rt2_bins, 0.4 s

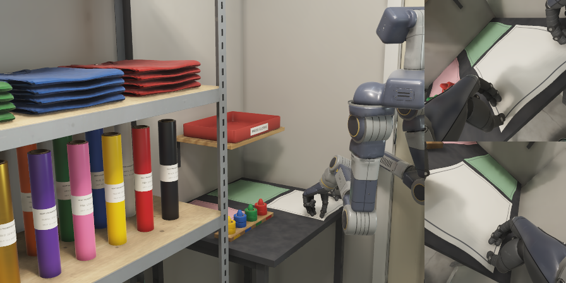R 376 -284 775, -1 0 -100, 100 0 -1, 15, tips 16 30 123, 24 57 125, 6 62 124, -10 40 65, -21 39 58. L 378 -71 775, -1 0 -100, -99 16 1, 21, tips 15 -22 124, 24 -60 125, 6 -57 126, -10 -40 66, -21 -39 59. Base. Camera -461 1659 1490, 59 -77 -22, -80 -61 -2

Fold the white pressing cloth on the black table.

0 128 128 129 128 129 128 252 127 124 131 129 130 130 128 127 131 128 128 130 128 128 130 128 128 128 128 129 126 255 129 113 123 126 136 125 128 135 125 128 128 124 129 127 125 128 128 128
